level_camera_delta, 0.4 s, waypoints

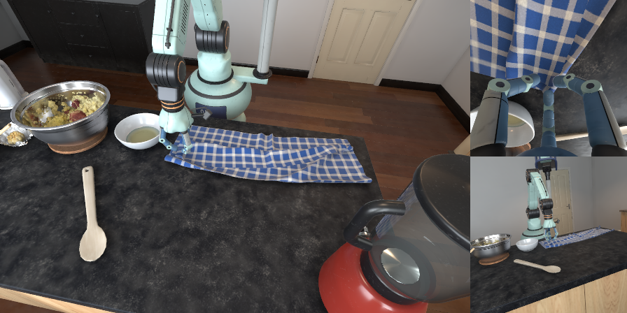R -153 513 531, 0 100 0, -33 0 -94, 23, tips 0 -24 145, 15 9 144, -15 9 144. Camera 570, 2 72 69, 100 -3 0

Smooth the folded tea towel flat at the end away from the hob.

R492510494499506501505t500498502i505503503m495503503
